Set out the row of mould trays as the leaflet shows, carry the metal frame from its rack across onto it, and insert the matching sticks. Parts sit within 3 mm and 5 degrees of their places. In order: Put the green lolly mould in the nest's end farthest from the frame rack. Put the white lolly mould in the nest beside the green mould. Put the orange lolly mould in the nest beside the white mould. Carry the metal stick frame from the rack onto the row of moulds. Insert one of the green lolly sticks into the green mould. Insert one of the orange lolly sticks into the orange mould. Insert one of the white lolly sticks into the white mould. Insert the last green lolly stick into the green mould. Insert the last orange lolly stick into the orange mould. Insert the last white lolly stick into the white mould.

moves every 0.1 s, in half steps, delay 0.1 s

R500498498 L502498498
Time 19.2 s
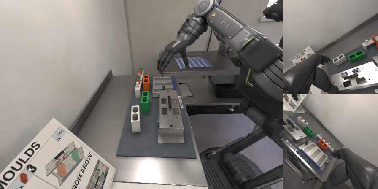C532 R573553499499600500401499488096t515488623i521606624m504606625r487607622l472604602e646555537 L530558391501600501599499513096t515512623i521394624m504394625r487393622l472396602e583541326

R498504502498502500500t500506501i500494501m500494500r500494500l500496502 L503498490
R493512509494502499500t500511501i500489501m500488500r500488500l500491504 L503498477
R480528517486504498500t500508501i500488501m500488500r500488500e485542510 L506498453
R465546525475508497500t500506500i500495500m500495500r500495500e505540507 L511496428
R447564525469510496500t500501500i500501500r500497500l501497502 L516498403
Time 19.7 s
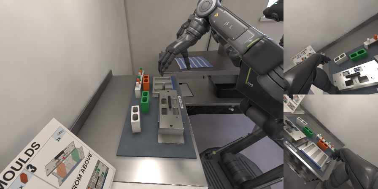C532 R570557501500600494400500490081t515498624i521594626m504594625r488595622l472596606e644559538 L531558385501600501599499513096t515512623i521394624m504394625r487393622l472396602e584541323

R430574519465512494500t500509501i500497500m500498500r500498500 L522500386
R415578501465510490500t500502500i500498500 L523502376
R406574477468510488500t500506500i500497500m500498500 L522500372e551520407
R404564456474508489500t500513500i500494501m500496500 L522498372
R401552436480506488500t500499500i500500499m500499500 L524500372
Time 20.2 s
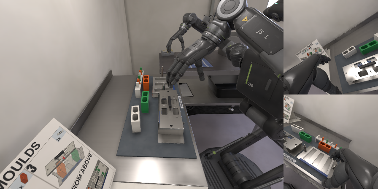C532 R552574501506594467400506498072t515504625i521591626m504592625r488593622l473594608e641565539 L536558359500600501599500513096t515512623i521394624m504394625r487393622l472396602e592547302

R406542423487502490500i500502500 L524500372
R408536413493500489500 L524500372
R414528406497500490500i500501500e365554450 L525498374
R419524399501502492500e378534443 L524496374
R425518397503500494500e387518436 L524496374
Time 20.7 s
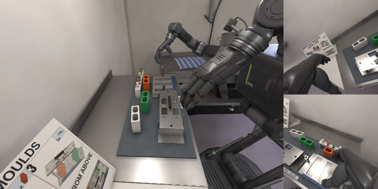C532 R529584479515590458401516499074t515503625i521591626m504591625r488593622l473593608e603583530 L542559326501600501599499513096t515512623i521394624m504394625r487393622l472396602e611555281

R430516396507500495500 L525496376
R432512392510500497500 L523500380
R436512389514500498500 L520502389
R439514387518500502500 L517500409e544510478
R441520386523502505500 L514498436
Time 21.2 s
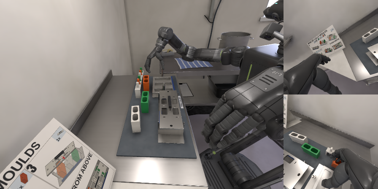C532 R513588454518593467402519500074t515503625i521591625m504591625r488593622l473593608e579584511 L546559299501600501599499513096t515512623i521394624m504394625r487393622l472396602e624560273

R444532390530502510500 L512496464
R447546396532504514500 L506496485
R454556409534504518500
R461558426533506520500e470502435
R469548447527504519500
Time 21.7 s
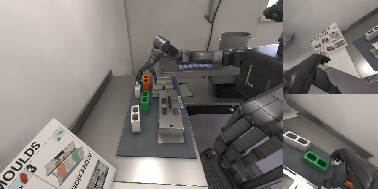C532 R501598433509599489401509506074t515502625i521591625m504591625r488593622l473593608e567583493 L547559294501600501599499513096t515512623i521394624m504394625r487393622l472396602e626560272

R480534468518502516500
R490520485511502511500
hold
hold
R502498502
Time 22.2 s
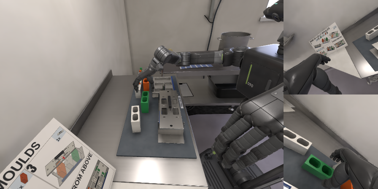C532 R497604427499600501400499508074t515502625i521591625m504591625r488593622l473593608e564584486 L547559294501600501599499513096t515512623i521394624m504394625r487393622l472396602e627560272

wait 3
R502498504 L502496504
R503496506 L505494505
hold
hold
R502498502
hold
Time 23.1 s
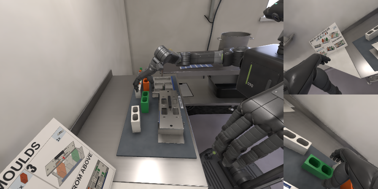C532 R497604427499600501400499508074t515502625i521591625m504591625r488593622l473593608e565584486 L548558294501600501599499513096t515512623i521394624m504394625r487393622l472396602e626560272

R502500502
R502506504
R505516505
R505532505
R502542504
R500544502
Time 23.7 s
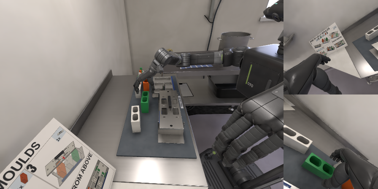C532 R497609428499600501400499508074t515502625i521591625m504591625r488593622l473593608e565587487 L548558294501600501599499513096t515512623i521394624m504394625r487393622l472396602e626560272

R500536502498500500500
R502530502
R502522504
R502514504
hold
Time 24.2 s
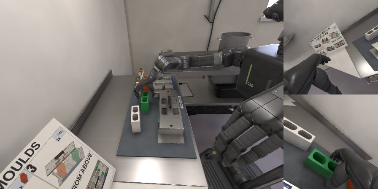C532 R497616427499600500400499508074t515502625i521591625m504591625r488593622l473593608e566590488 L548558294501600501599499513096t515512623i521394624m504394625r487393622l472396602e626560272

hold
hold
Rt500503500i500495500m500495500r500495500l500496501
hold
Rt500503500i500495500m500495500r500495500l500496501
Rt500503500i500495500m500495500r500495500l500493501
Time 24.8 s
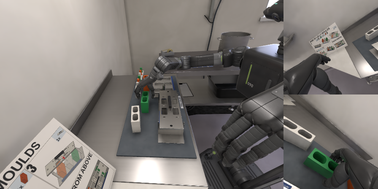C532 R497617428499600500400499508066t515505625i521587625m504587625r488588622l473589609e566591488 L548558294501600501599499513096t515512623i521394624m504394625r487393622l472396602e626560272

Rt500503500i500495500m500495500r500495500
Rt500503500i500495500m500495500r500495500l500495500
Rt500503500i500495500m500495500r500495500l500497500
Rt500503500i500495500m500495500r500495500l500497500
Rt500504500i500495500m500495500r500495500l500496500
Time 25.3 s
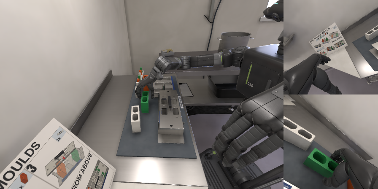C532 R497617428499600500400499508056t515509625i521580625m504580625r488581622l473582609e566591488 L548558294501600501599499513096t515512623i521394624m504394625r487393622l472396602e626560272

Rt500504500i500495500m500495500r500495500
Rt500504500i500495500m500495500r500495500l500497500
Rt500504500i500495500m500495500r500495500l500496500
Rt500505500i500495500m500495500r500495500
Rt500505500i500495500m500495500r500495500l500496500
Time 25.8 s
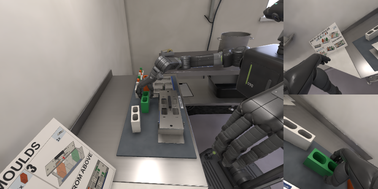C532 R497617428499600500400499508042t515515625i521572625m504572625r488573622l473576609e566591488 L548558294501600501599499513096t515512623i521394624m504394625r487393622l472396602e626560272

Rt500506500i500495500m500495500r500495500l500496500
Rt500501500i500499500m500497500r500495500l500496500
Rt501513498i500494499m500497499r500495500l500493500
R502498502t502526493i500488496m500495497r500497499
Rt503537488i499482494m500492496r500495498
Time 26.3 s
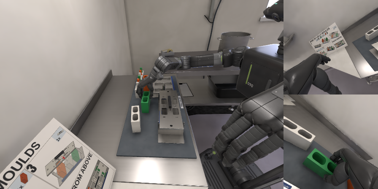C532 R497617428499600500400499508035t516518625i521569626m504568625r488567622l473567609e566591488 L548558294501600501599499513096t515512623i521394624m504394625r487393622l472396602e626560272

Rt502535489
Rt501534489i499480494m500489497l500498500
Rt501534489
R502492502
R502480502
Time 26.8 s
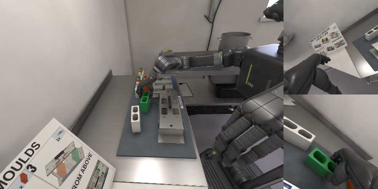C532 R497617428499600500400499508034t516520624i520569625m503568625r487567621l472565610e566591488 L548558294501600501599499513096t515512623i521394624m504394625r487393622l472396602e626560272

R502460502500496500500
R505438505500488500500
R508420515498478500500
R514414529498470500500e508458531
R517416542498462498500t500535489r501496499
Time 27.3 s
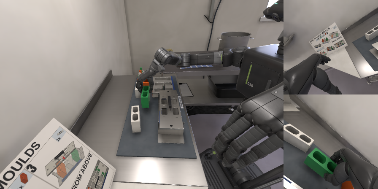C532 R498605429499600500400499499034t516520624i520569625m503568625r487567621l472565610e566587489 L548558294501600501599499513096t515512623i521394624m504394625r487393622l472396602e626560272

R523424554500458498500
R524436563498458498500
R527450571498458500500
R530462579498458500500t499535489
R533474583498458500500
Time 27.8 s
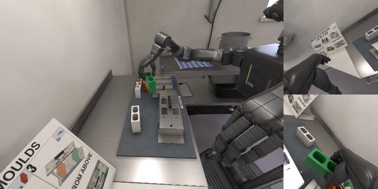C532 R503590442500600499406500466034t516520625i520569625m503568625r488567621l472565610e571580500 L548558294501600501599499513096t515512623i521394624m504394625r487393622l472396602e627560272

R531482585498458498500
R531488585500458498500l500498499
R531490585500458498500
R535492584500458498500
R537492586498458498500
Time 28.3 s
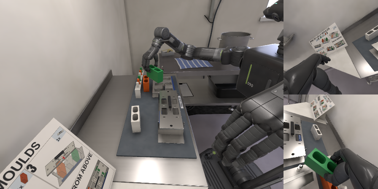C532 R510587461502600499423500436034t516520625i520569625m503568625r488567621l472563609e580581513 L548558295501600501599499513096t515512623i521394624m504394625r487393622l472396602e627560272

R537490586498458498500
R535492584498458498500
R535496582500458498500
R532500581500458500500t499535488m501490496
R532506581500458500500
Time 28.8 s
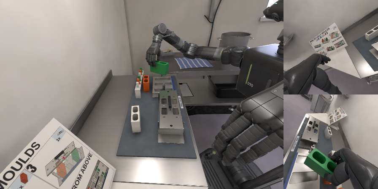C532 R518586481503600498449500414034t516520625i520569625m503568625r488567621l472563609e587581520 L548558295501600501599499513096t515512623i521394624m504394625r487393622l472396602e626560272

R532516579500458498500e516492512
R532530575500458498500
R526544565500458498500 L502498500
R520558550500460498500
R514562532500468498500
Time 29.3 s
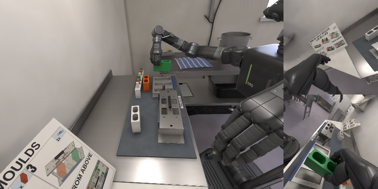C532 R525594499504600498481499402034t515520624i520569625m504568625r488567621l472563609e591580522 L548558295501600501599499513096t515512623i521394624m504394625r487393622l472396602e626560272

R510562519500480500500
R505552509500490500500
R505540505
R502526502
R502512502502500500500
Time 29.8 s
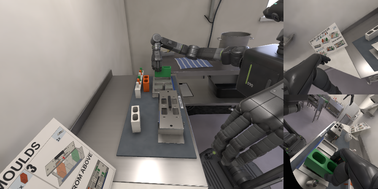C532 R526607503504600499494499400034t515520624i520569625m504568625r488567621l472563609e592585523 L548558295501600501599499513096t515512623i521394624m504394625r487393622l472396602e626560272

R502502500
hold
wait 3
R502494498
R501494496
hold
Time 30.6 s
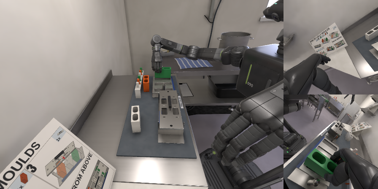C532 R526608503505600499494500400034t515520624i520569625m504568625r488567621l472563609e593586523 L548558295501600501599499513096t515512623i521394624m504394625r487393622l472396602e626560272

hold
hold
R504502498500498500500
R503506496500496498500
R501512494500494496500
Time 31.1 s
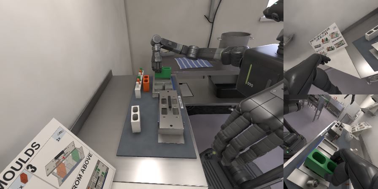C532 R526609502505600499495500400034t515520624i520569625m504568625r488567621l472563609e592586523 L548558295501600501599499513096t515512623i521394624m504394625r487393622l472396602e626560272

R501516496500494496500
R502518498
R504518500500498500500
R504514500
R504510498
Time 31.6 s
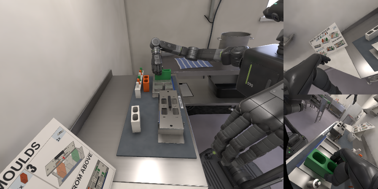C532 R526613502506600499498499400034t514520624i520569625m504568625r488567621l471563609e592587522 L547558295501600501599499513096t515512623i521394624m504394625r487393622l472396602e626560272

R504508498t499535489i501480494r500496499l502500500
hold
R506502499
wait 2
R508502499
R510504499502498504500t501536488i499481494m501490497l502500500
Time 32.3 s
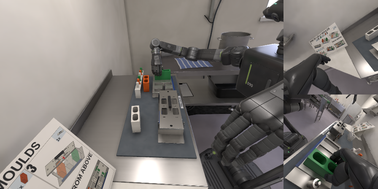C532 R525614502506600499497499400034t514519625i522568625m504568625r487567622l471564609e592588522 L547558295501600501599499513096t515512623i521394624m504394625r487393622l472396602e626560272

R510506499503500508500
R512506499505500509500
R512506499
hold
R508506499500498500500
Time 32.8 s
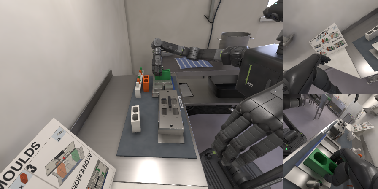C532 R526614501501600501496501400034t513519624i521568625m504568625r487568622l471565609e595588524 L548558295501600501599499513096t515512623i521394624m504394625r487393622l472396602e626560272

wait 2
R508494499t503536488i499482494l503499500
R508484499
R508474497
R506470497
R502476498
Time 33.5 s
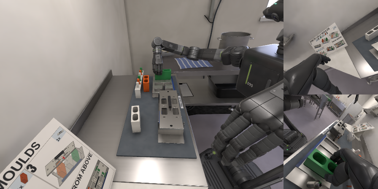C532 R526612501501600501497501400034t514519624i521568625m504568625r487567621l473566609e595588524 L548558295501600501599499513096t515512623i521394624m504394625r487393622l472396602e626560272

hold
Rt503536488i500481494l501499500
hold
hold
R502502502
R500506502l500498499
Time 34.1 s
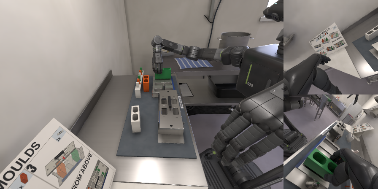C532 R526610501501600501497501400034t514519624i522568625m504568625r487567621l473566610e594587524 L547558295501600501599499513096t515512623i521394624m504394625r487393622l472396602e626560272

R502514504
R502516502502500500500
R504516501
R504512500
R504508501500502498500
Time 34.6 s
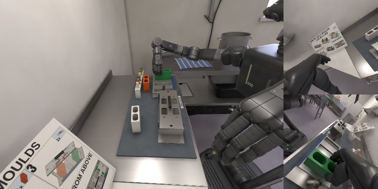C532 R526613502501600502497502400034t515519624i522568625m504568625r487567621l472565609e595588524 L548558295501600501599499513096t515512623i521394624m504394625r487393622l472396602e626560272

Rt504536488
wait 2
R504498500t502519496i499490497m500495498r500498500l500499500
Rt499500500i500499500m500499500r500499500l500500501
Rt500499500i500501500m500501500r500501500l500501500
Rt500499500i500502500m500502500r500502500l500502500
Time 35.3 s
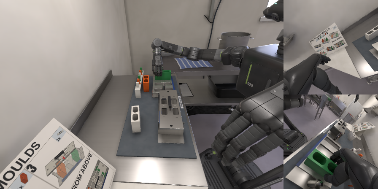C532 R526615502501600501497501400036t514517625i521569625m504568625r487568622l472565609e595589524 L548558295501600501599499513096t515512623i521394624m504394625r487393622l472396602e626560272

Rt501499500i500502500m500502500r500503500l500502499
Rt501498500i500503500m500503500r500503500l500503500
Rt501495500i500508500m500508500r500509500l501512500
R502498500500500502500t500492500i500512500m500513500r500512500l500515501
Ri500510500m500511500r500512500l501516500
Rt500497500i500506500
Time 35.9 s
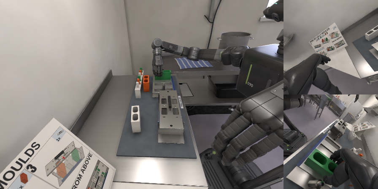C532 R526615502501600502496502400055t515510625i521580626m504580626r487580622l472580610e595589525 L548558295501600501599499513096t515512623i521394624m504394625r487393622l472396602e626560272

hold
Rl500501500
R502490500
R502478500
R500454496500502500500
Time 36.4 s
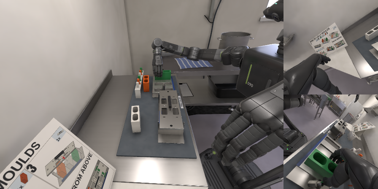C532 R526614502501600502496502400060t515509625i521584626m504584625r487585622l473587609e595588525 L548558295501600501599499513096t515512623i521394624m504394625r487393622l472396602e626560272

R497428490500506500500e485472494
R490418465500514500500
R479428430500528500500
R469456399500538500500
R462480386500544502500
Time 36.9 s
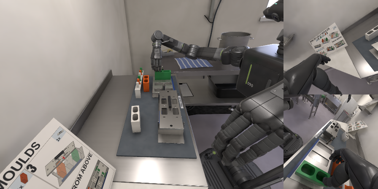C532 R523599493501600502484502401060t515509625i521584626m504584625r487585622l472587609e592584523 L548558295501600501599499513096t515512623i521394624m504394625r487393622l472396602e626560272

R459496380500544502500
R461504380498544502500
R461506380498544502500
R459510380498544502500e463506462
R457508380498544502500
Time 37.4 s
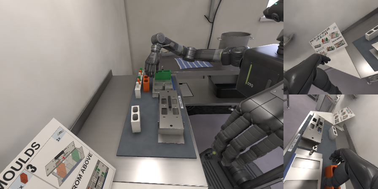C532 R513599466501600501450502413060t515509625i521584626m504584625r487585622l472587609e585586517 L548558295501600501599499513096t515512623i521394624m504394625r487393622l472396602e626560272

R455504381498544502500
R455502379500546502500
R455506379500544502500
R457508378500544502500
R457508378500544502500
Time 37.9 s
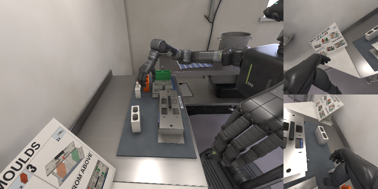C532 R502601437501600501423501436060t515509625i521584626m504584625r487585622l472587609e573586502 L548558294501600501599499513096t515512623i521394624m504394625r487393622l472396602e626560272

R459506378500546502500
R459504378500546502500e454480387
R459504380500546502500e461474382
R457504384500544502500
R458506388500542502500
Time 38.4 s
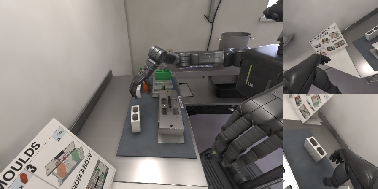C532 R492602408501600500405501468060t515509625i521584626m504584625r487585622l472587609e562583477 L548559294501600501599499513096t515512623i521394624m504394625r487393622l472396602e626560272

R461508394500540502500
R469506413500534502500
R480506438500524502500
R490502469500514502500
R497502490
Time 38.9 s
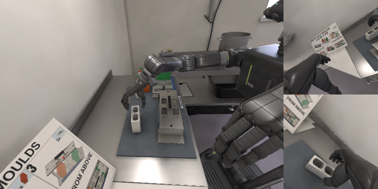C532 R484604387500600500400500494060t515509625i521584626m504584625r487585622l472587609e560576448 L548559294501600501599499513096t515512623i521394624m504394625r487393622l472396602e626560272

R500498500
hold
hold
hold
hold
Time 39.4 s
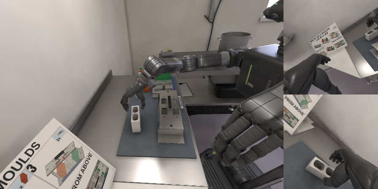C532 R484604386500600500400500496060t515509625i521584626m504584625r487585622l472587609e560576445 L548558294501600501599499513096t515512623i521394624m504394625r487393622l472396602e626560272

R502498504
R501500506
hold
hold
hold
R504506501t500497500i500504500m500504500r500504500l500503500
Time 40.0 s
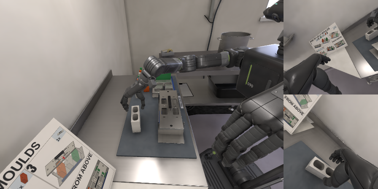C532 R484604386500600500400500496060t515509625i521584626m504584625r487585622l472587609e560576445 L548558294501600501599499513096t515512623i521394624m504394625r487393622l472396602e626560272

R504516500t500493500i500508500m500508500r500508500l500504499
R502532500
R502540502l500504499
R502542502500498502500
R502538502
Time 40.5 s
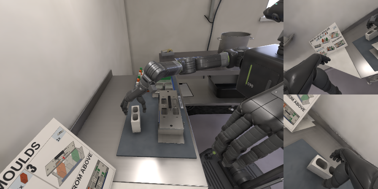C532 R484611386500600501400500496074t515502625i521592626m504592625r487592622l472592608e560579446 L548558294501600501599499513096t515512623i521394624m504394625r487393622l472396602e626560272

R502530502
R502522502
R500512502
hold
R502498504498500500500
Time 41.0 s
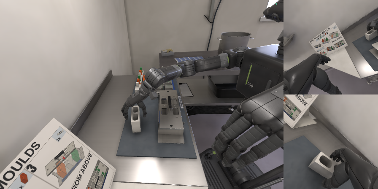C532 R484617386499600501400499495075t515502625i521592626m504592625r487592622l472594608e560584446 L548558294501600501599499513096t515512623i521394624m504394625r487393622l472396602e626560272

hold
hold
R502498502
Rt500504500i500496500m500495500r500495500l500497501
hold
Ri500496500m500495500r500495500l500495501
